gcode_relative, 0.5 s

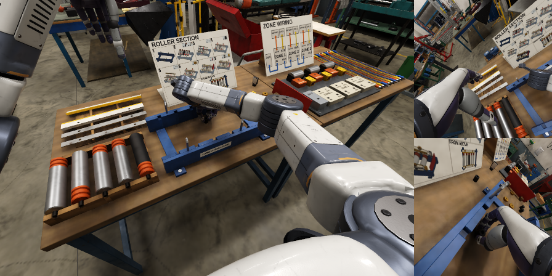R 675 -313 23, 0 0 -100, 21 -98 0, 13, tips 15 32 124, 23 59 125, 6 60 125, -10 40 61, -21 40 55. L 623 -51 391, 0 0 -100, -100 0 0, 96, tips 15 12 123, 21 -106 124, 4 -106 125, -13 -107 122, -28 -104 102. Base. Camera 121 -36 544, 61 -31 -72, -45 -89 0

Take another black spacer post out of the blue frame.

T1 G91 G1 X-0.2 Y0.2 Z40.9 A0.0 B0.0 C0.0 S0.0
T1 M100 (thumb) -0.7 2.4 -1.0
T1 M100 (index) 0.4 -1.6 0.2
T1 M100 (ring) 0.1 1.1 -2.5
T1 M100 (little) -0.8 0.6 -2.6
